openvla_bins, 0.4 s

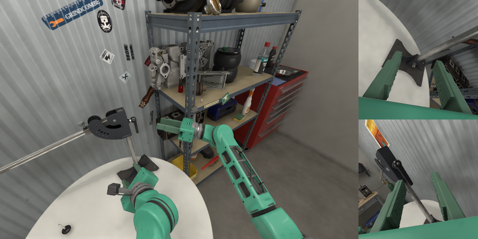R -79 14 571, -97 -21 8, 15 -37 92, 45. L -177 198 527, -52 -10 85, 53 -81 23, 56. Base. Camera 623, 0 -79 -61

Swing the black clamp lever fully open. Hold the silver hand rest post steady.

112 127 122 156 122 74 111 128 118 140 119 127 175 137 128 128 128
